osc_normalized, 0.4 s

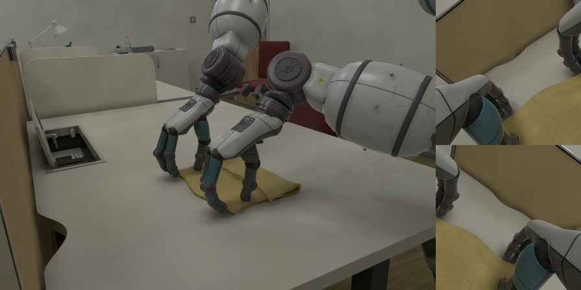R 815 -327 23, 5 0 -100, 100 5 5, 41, tips 21 28 153, 30 89 155, 6 90 155. L 805 -126 24, 6 0 -100, -100 -5 -6, 42, tips 21 -27 153, 30 -90 155, 6 -90 154. Camera 1118 439 339, -43 -85 -31, -88 47 -4

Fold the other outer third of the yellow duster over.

[0.002, -0.001, 0.012, 0.000, 0.000, 0.000, 0.27, 0.000, 0.000, 0.000, 0.000, 0.000, 0.000, 0.000, 0.000, 0.000, 0.001, 0.001, -0.019, 0.000, 0.000, 0.000, 0.27, 0.000, 0.000, 0.000, 0.000, 0.000, 0.000, 0.000, 0.000, 0.000]
